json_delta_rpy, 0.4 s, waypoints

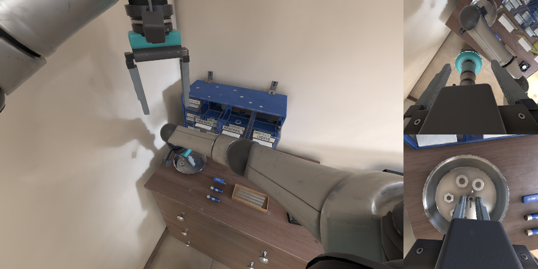R 507 -138 30, 9 -29 -95, -86 -51 7, 19. L 396 -65 410, 0 0 -100, 0 -100 0, 80. Camera 88 -30 587, 69 -27 -67, -36 -93 0

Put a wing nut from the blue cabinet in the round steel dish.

{"right": {"position": {"x": -0.2, "y": 2.2, "z": 6.9}, "rotation": {"roll": 0.1, "pitch": 0.1, "yaw": -0.1}, "grip": 0.34}}
